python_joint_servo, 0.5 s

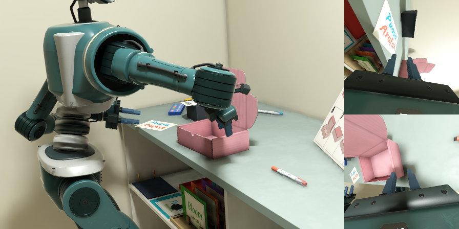R joints 70 71 -87 136 62 -51 69, 380 -169 913, 37 41 -83, 9 -91 -41, 30. L joints -41 2 45 120 104 -59 -5, 281 365 855, 91 -35 -22, 13 -27 95, 30. Torso joints 393. Base. Camera -323 -1408 1338, 38 89 -25, 91 -41 -8
right.servo_j([1.213, 1.244, -1.522, 2.366, 1.077, -0.897, 1.212])
right.gripper.move(0.030)
left.servo_j([-0.716, 0.028, 0.779, 2.087, 1.817, -1.022, -0.090])
left.gripper.move(0.030)
torso.move(0.393)
base.move(0.000, 0.000, 0.000)

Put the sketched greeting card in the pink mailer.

left.servo_j([-0.610, 0.013, 0.903, 1.725, 2.121, -1.184, -0.252])
